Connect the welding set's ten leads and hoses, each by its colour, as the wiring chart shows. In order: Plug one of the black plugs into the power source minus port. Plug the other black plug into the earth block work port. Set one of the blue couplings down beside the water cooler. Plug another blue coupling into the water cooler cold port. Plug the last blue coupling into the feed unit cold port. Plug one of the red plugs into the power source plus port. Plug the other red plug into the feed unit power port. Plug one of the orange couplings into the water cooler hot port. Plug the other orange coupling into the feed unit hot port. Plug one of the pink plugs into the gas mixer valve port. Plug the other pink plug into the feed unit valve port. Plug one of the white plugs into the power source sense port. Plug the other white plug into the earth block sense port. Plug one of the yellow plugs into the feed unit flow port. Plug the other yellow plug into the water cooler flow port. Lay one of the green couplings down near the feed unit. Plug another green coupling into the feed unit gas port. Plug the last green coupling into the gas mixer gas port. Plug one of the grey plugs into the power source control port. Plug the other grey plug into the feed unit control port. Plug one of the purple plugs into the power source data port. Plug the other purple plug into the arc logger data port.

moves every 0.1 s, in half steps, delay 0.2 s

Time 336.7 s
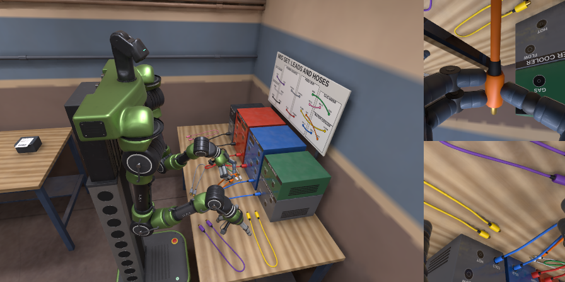C534 R534718403515595528413500549126t500425646i512574646m488574647e435709402 L536691454558573465552500585011t500514629i512485631m488487631e442707498

hold
hold
hold
hold
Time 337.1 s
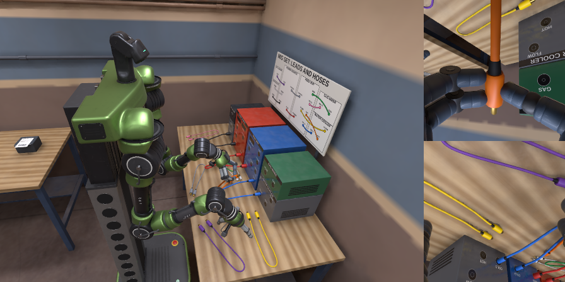C534 R533718404515595527413500549126t500425646i512574646m488574647e435709400 L536691455558573464552501585011t500514629i512485631m488487631e442707497

L500498496
hold
hold
hold
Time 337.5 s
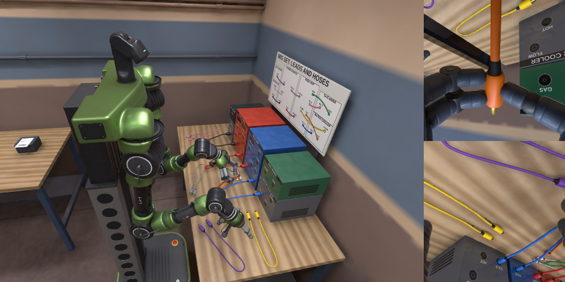C534 R534718403515595527413500549126t500425646i512574646m488574647e435709400 L536691454558573464552500585011t500514629i512485631m488487631e442707496

hold
L500504500500498502500
L504512502502496504500
L510526503503492510500
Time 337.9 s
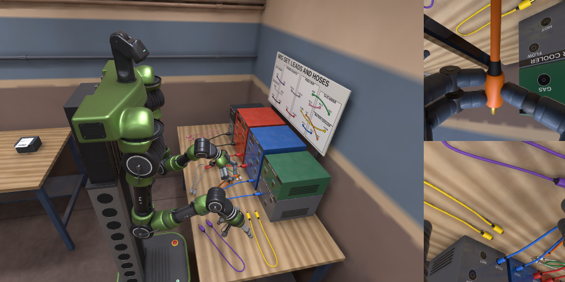C534 R534718403515595527413500549126t500425646i512574646m488574647e435709400 L536691454558573464552500585011t500514629i512485631m488487631e442707496

L516542507505486514500
L523556509505482518500
L527566511505480522500
L529572512505478524500
